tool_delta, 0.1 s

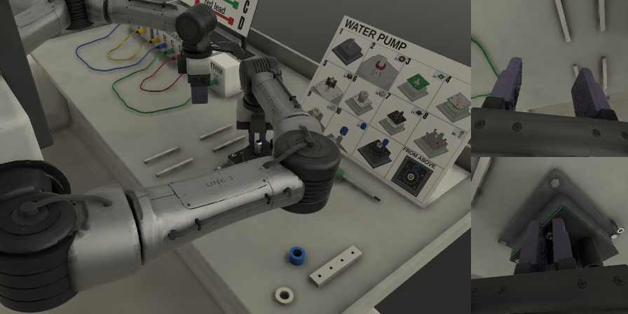R 59 625 819, 1 100 -1, 100 -1 -4, 12. L -82 561 937, 0 100 0, 11 0 -99, 61. Base. Camera 687, 1 64 77, 100 -1 0

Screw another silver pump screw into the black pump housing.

R502514500502500500499 L498500501500500500500 B500500500
